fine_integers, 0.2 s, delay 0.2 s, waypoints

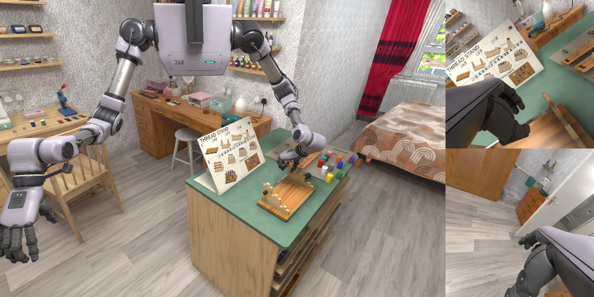R 592 -424 1008, 0 0 -100, 100 0 0, 96, tips 15 -12 123, 26 105 124, 5 106 125, -16 106 122, -40 102 103. L 165 429 866, -1 3 -100, 75 66 1, 27, tips 15 -26 124, 22 -68 125, 5 -68 125, -11 -40 66, -27 -37 59. Base. Camera 1052 -20 1510, -86 12 -49, 13 99 2
59214,-42416,100844,-22205,-22210,-3,9600,1503,-1199,12308,2592,10543,12444,500,10619,12530,-1610,10618,12174,-3972,10202,10318,16487,42946,86581,-12895,-28437,-383,2688,1466,-2593,12404,2235,-6801,12533,500,-6761,12494,-1131,-4012,6610,-2699,-3732,5913,0,0,0

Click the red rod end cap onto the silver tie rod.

59317,-42506,100795,-22215,-22216,5,9600,1500,-1193,12310,2592,10539,12445,500,10616,12531,-1610,10615,12175,-3972,10200,10320,17651,42593,87581,-8679,-29016,-1994,2680,1474,-2585,12379,2250,-6817,12579,500,-6768,12491,-1151,-4012,6558,-2742,-3782,5842,-6,-39,-2
